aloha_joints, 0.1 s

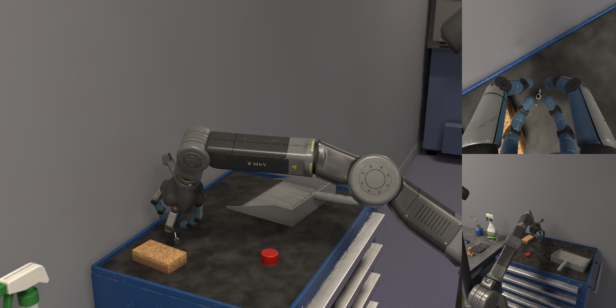R joints -40 53 35 40 129 -72 6, 530 541 55, 50 13 -86, -41 -83 -36, 32, tips 0 -24 147, 24 0 147, 0 24 147, -25 0 147. Camera -752 785 677, 90 -27 -33, -30 -95 -2
[-0.703, 0.927, 0.608, 0.701, 2.256, -1.250, 0.108, 0.22, 0.000, -0.024, 0.147, 0.024, 0.000, 0.147, 0.000, 0.024, 0.147, -0.025, 0.000, 0.147]

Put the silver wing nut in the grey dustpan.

[-0.693, 0.940, 0.597, 0.745, 2.243, -1.205, 0.154, 0.22, 0.000, -0.025, 0.147, 0.024, 0.000, 0.147, 0.000, 0.024, 0.146, -0.025, 0.001, 0.147]
